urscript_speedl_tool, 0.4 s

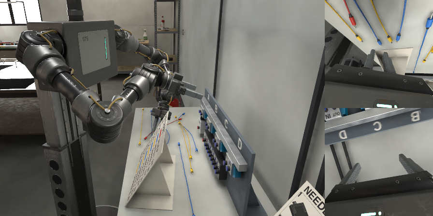R 137 300 948, 93 36 8, -8 0 100, 110. L -36 631 1265, -29 86 -43, 83 0 -55, 24. Base. Camera 731, 0 37 93, 100 0 0

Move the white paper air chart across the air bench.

speedl(in_tool([-0.001, 0.002, 0.001, 0.00, 0.00, 0.00]), a=5) # right
rq_move(0) # right
speedl(in_tool([0.000, -0.001, -0.002, 0.00, 0.00, 0.00]), a=5) # left
rq_move(200) # left
set_base([0.006, 0.000, -0.272])
